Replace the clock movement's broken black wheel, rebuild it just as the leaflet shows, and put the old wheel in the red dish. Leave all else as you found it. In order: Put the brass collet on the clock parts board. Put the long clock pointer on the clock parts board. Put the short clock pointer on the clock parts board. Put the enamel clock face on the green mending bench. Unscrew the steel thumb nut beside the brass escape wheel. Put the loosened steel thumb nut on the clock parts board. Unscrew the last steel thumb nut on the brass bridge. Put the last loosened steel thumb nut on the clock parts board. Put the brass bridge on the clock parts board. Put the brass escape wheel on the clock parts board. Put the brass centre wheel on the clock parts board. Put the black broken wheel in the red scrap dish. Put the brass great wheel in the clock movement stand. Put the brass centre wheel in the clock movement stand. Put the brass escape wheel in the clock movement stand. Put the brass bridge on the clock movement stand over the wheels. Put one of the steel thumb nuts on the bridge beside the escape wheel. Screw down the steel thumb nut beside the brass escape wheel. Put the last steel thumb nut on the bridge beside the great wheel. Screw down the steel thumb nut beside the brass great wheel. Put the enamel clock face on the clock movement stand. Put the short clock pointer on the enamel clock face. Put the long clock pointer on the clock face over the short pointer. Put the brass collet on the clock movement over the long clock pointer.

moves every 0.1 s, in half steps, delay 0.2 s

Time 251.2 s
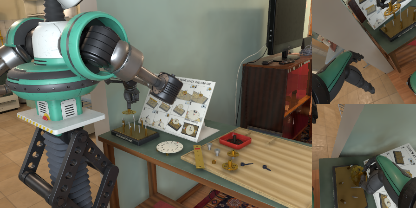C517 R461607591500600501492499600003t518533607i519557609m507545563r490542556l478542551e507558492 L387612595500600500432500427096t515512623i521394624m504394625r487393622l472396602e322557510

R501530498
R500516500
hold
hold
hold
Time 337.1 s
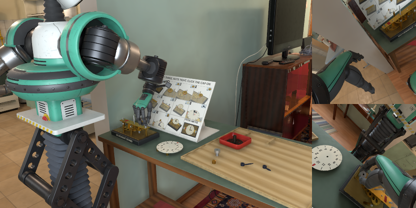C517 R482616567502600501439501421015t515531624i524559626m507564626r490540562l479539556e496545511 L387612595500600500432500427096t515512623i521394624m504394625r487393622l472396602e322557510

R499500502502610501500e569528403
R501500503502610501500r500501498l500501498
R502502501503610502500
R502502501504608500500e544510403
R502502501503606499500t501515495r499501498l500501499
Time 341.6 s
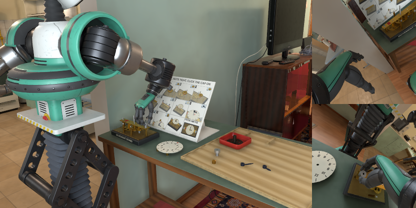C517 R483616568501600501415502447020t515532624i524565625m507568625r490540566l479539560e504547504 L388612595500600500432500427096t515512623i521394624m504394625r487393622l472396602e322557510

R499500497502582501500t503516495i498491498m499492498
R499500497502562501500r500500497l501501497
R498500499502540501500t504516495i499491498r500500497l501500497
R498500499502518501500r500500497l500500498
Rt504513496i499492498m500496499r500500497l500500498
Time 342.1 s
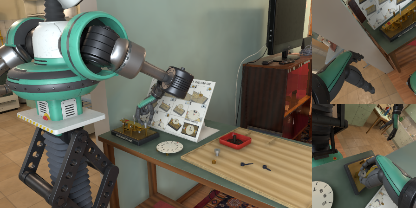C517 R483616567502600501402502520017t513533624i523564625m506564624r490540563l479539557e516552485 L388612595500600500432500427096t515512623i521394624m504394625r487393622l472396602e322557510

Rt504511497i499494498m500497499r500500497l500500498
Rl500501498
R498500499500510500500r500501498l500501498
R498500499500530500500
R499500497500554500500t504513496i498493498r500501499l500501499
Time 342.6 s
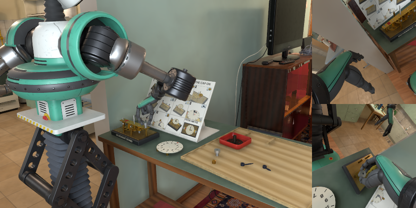C517 R483616567501600501404501528017t513532624i524564625m506564625r490540559l479539553e517553482 L388612595500600500432500427096t515512623i521394624m504394625r487393622l472396602e322557510

R499500497500578500500t504515496i498492498m500496499r499501499
R497500498502588501500t505516495m500495498l500501499e508522438
R498500499503574499500i499491497r500501499
R497500501503552499500r500502499
R497500501503526499500
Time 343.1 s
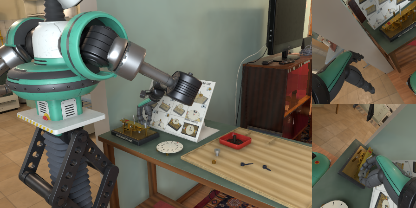C517 R482616567501600500433501574016t513533624i524564625m506564625r490541557l478541551e520555470 L388612595500600500432500427096t515512623i521394624m504394625r487393622l472396602e322557510

hold
R499500502500502500500
hold
Rt507516495i498492498
R499500502500506500500
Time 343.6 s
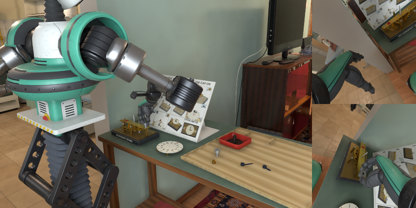C517 R482616567501600501452499588016t513532624i524563625m506564625r490543556l478541551e520557466 L388612595500600500432500427096t515512623i521394624m504394625r487393622l472396602e322557510

R499500502500526500500
R497500501500550500500
R497502501501576498500
R497500501501592498500t508517495m500494498
R502500501503580499500
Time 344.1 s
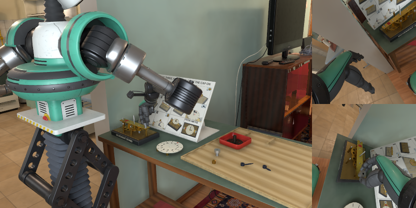C517 R482616567501600501469500595016t513532624i524563625m506565625r490543556l478541551e519559465 L388611595500600500432500427096t515512623i521394624m504394625r487393622l472396602e322557510

R503500502503558499500t506516495m500492497
R504500500501532498500
hold
hold
R504500500498518499500
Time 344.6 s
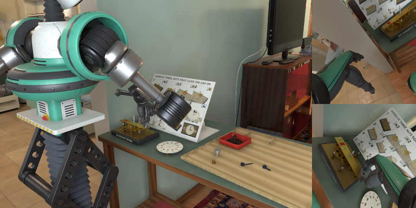C517 R481616567500600501527498596015t513533624i524561625m507566625r490543556l478541551e510569464 L387612595500600500432500427096t515512623i521394624m504394625r487393622l472396602e322557510

R504500500500542500500t508516495m499491497
R506502501501568498500
R506502501501584498500
R505502498501576498500
R508502498499554497500t511516495
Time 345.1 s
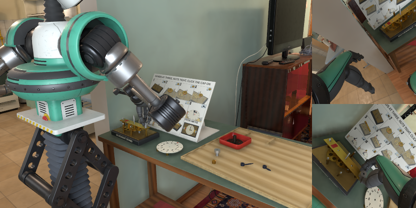C517 R481616567500600501554499584015t512533624i525561625m506565625r490543556l478541551e504574467 L387612595500600500432500427096t515512623i521394624m504394625r487393622l472396602e322557510

R509502496497530498500t509517495i497493498m500489496
R510500494498512499500t503515495i498495498
R509500492e506496501
hold
hold
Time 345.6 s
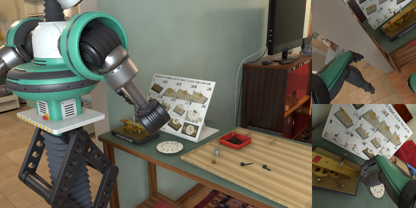C517 R481616568500600502583499556012t518535624i524559624m506566625r490543556l478541551e494578474 L387612595500600500432500427096t515512623i521394624m504394625r487393622l472396602e322557510

R509502492498500499500t501511496i498497499m499491497
R509502492498496499500t500504499i499499500m500497499
R509500492498482499500t500499500i500501500m500501500
R509500492498466499500t500499500i500501500
R508502493498442499500t500498500i500501500m500502500
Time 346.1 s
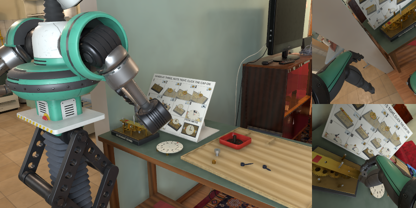C517 R481616568501600502582498557013t518534624i524559624m506566625r490543556l478541551e496577474 L387612595500600500432500427096t515512623i521394624m504394625r487393622l472396602e322557510

R505502496497418501500i500501499m500503500
R504500498497406501500t498494500i499504500m500506500r500499501l500499501e571454460
R501500498499404502500t496490500i499508500m500506500r500500503
R498498499499404502500t496491500i499508500m500503500r500499504l501498505
R500498500499404502500t497495500i499505500m500499500r500497504l501499504
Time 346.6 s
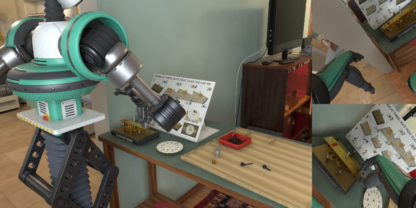C517 R482616567502600500536499593023t519530624i525565625m506570625r490543556l478541551e508571465 L388612595500600500432500427096t515512623i521394624m504394625r487393622l472396602e322557510

R502498501499404502500t499499500i500501500r500498505
R502496501501404503500t499505500i500498500m500498500r500499506l500500505
R503496502500404504500t500506500i500496500m500495500
R503496502500404504500t500506500
R501496503501404503500t500505500i500496500m500495500
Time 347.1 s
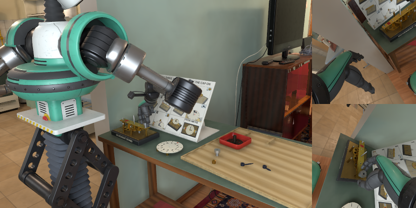C517 R482616567503600500451501587034t515522625i524572625m506572625r490540564l479539557e520557467 L388612595500600500432500427096t515512623i521394624m504394625r487393622l472396602e322557510

R499496502501408503500t500504500i500496500m500495500
R499496502499426502500t500504500m500498500
R499498502499452502500t500504500i500496501m500501500
R500498500500494500500t500505500i500496501
R501498498500536500500t499500500i500495500
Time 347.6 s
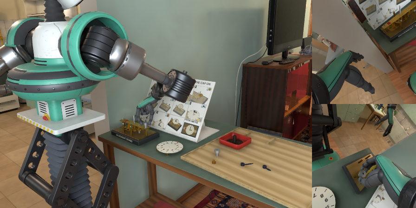C517 R482616567501600501403501523020t515530625i524566625m506566626r490540566l478539560e516554483 L388612595500600500432500427096t515512623i521394624m504394625r487393622l472396602e322557510

R499500497500572500500t500507498i499497499m500496499r500500499l501500499e527504440
R498502499501594498500t501513496i499495498m500493498r500500497l501500497
R498500499503584499500t502516494i498493497m500491497
R499498502503558502500t505516494r500500497l501500497
R500498504502532501500t508514496r500500497l500500498
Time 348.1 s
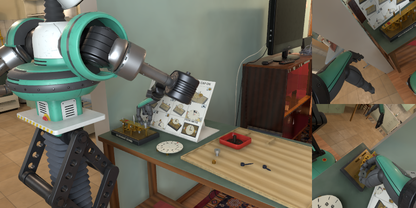C517 R482616567502600500419502558017t513533624i524563626m506566625r490540565l479539559e520554475 L388612595500600500432500427096t515512623i521394624m504394625r487393622l472396602e322557510

Rt509516495i498492497r500500497l500500498
Rt509517495r500500497l500500498
Rr500500497l500501498
Rt507513496i499494498m499495498
R500498500500498500500t503504499i500498499m500498499r500500501l500500501
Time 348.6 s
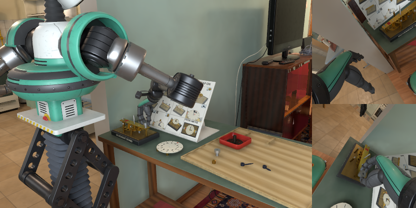C517 R482616567501600501438500578016t511533624i524563625m507564625r490540560l479540555e521555469 L388612595500600500432500427096t515512623i521394624m504394625r487393622l472396602e322557510

R500498500500494500500t500499500i500501500m500501500
R500498500500480500500t500499500i500501500m500501500
R500500500499460502500t500498500i500502500m500502500
R502500501497430501500t500498500i500502500m500503500
R502500501498408499500t501493500i500505500m500506500r500500501l500500501
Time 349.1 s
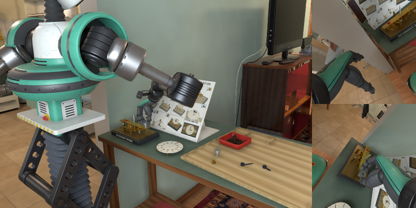C517 R482616567502600501432500573019t511531624i524565625m507566625r490540560l478540555e521555470 L388612595500600500432500427096t515512623i521394624m504394625r487393622l472396602e322557510

R502498501500418500500t502492500i500507500r500500502l501499502
R500498500499442502500t503494500i500505500l501499503
R500498500497468501500i500502500r500500502
R499496497t502499500r500500502l500500502
Rr500500502
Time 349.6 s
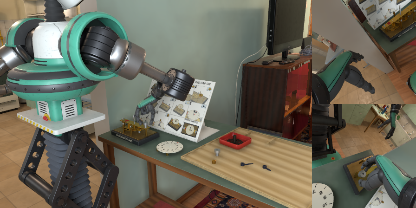C517 R483616568501600502401501516034t513523624i524572625m507572625r490540562l479539557e516553485 L388612595500600500432500427096t515512623i521394624m504394625r487393622l472396602e322557510

Rr500500502l500500502
R502500501l500500501
Rt500504500i500496500m500495500
hold
Rt500504500i500496500m500495500
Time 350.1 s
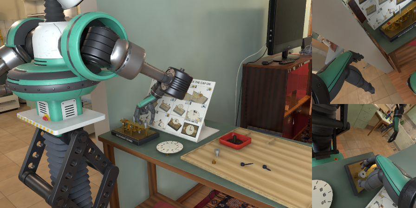C517 R483616567501600501401501511035t515522624i524572625m507572625r490540565l479539559e515553486 L388612595500600500432500427096t515512623i521394624m504394625r487393622l472396602e322557510

Rt500504500i500496500m500495500
Ri500496500m500495500
R500500500t500503500i500496500m499500500
Rt500504500i500496500
Ri500496500
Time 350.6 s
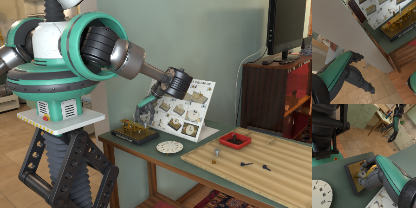C517 R482615567501600501401501511022t515528624i524566625m507565626r490540565l479539559e515553487 L387612595500600500432500427096t515512623i521394624m504394625r487393622l472396602e322557510

Rt500504500i499501500
Rt501507498i499496499m500496499
Rt502515495i498491497m500491497r500501498l501500498
Rt502522491i498486495m500487495r500500497
R500500500501508498500t501516494i498490497m500491496l501500497
R500500500501522498500r500500497
R500498500502532501500r500500497l501500497e515500474
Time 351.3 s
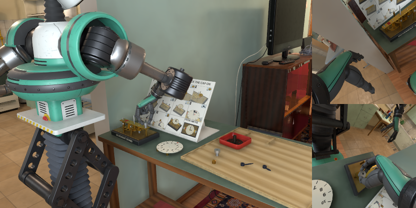C517 R482616567501600501401501512015t515533624i524563625m506564625r491540563l479539558e515553487 L388612595500600500432500427096t515512623i521394624m504394625r487393622l472396602e322557510

R502498501502534501500t502518494m500491497r500500497
R501500503502534501500t504521493i498490497m500489496r500500497l500500498
R501500503500536500500t506523491i498489496m499487495l500500498
R501498503500536500500t507524490i498489496m499486494r499501498l500501498
R502500504503536499500
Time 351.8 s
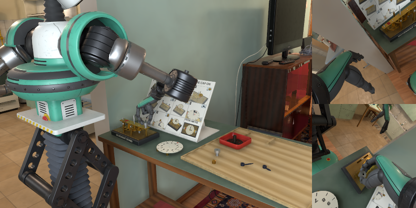C517 R482616567501600501408500540015t512533623i524561625m507565625r491540559l479539554e518554480 L387611595500600500432500427096t515512623i521394624m504394625r487393622l472396602e322557510

R502500504503528499500t509524491l500501499
R502498504t510523491r500501499l500501499
R502498505500504500500
Rt512524491r500501499l500501499
hold
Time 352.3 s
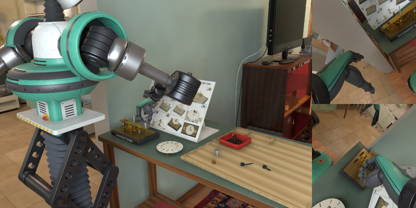C517 R482616567501600501419500559014t509533623i524560624m506565625r490541557l479541552e520554474 L387611595500600500432500427096t515512623i521394624m504394625r487393622l472396602e322557510

R502498504501508498500t513524490r500502499
R502498504501520498500
R504500505500530500500
R503500506502532501500t515524490m499486494
R503498506503532499500e508496486
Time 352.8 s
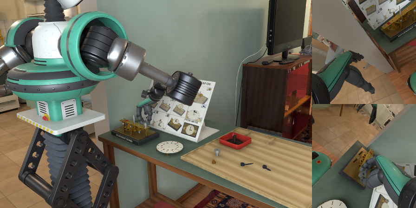C517 R482616567501600501425500566014t510534623i524560624m506565625r490543556l478541551e521554473 L387611595500600500432500427096t515512623i521394624m504394625r487393622l472396602e322557510

R503500506501534498500
R505500507501534498500
R506498506501532498500t517525490
R506498506501526498500
hold
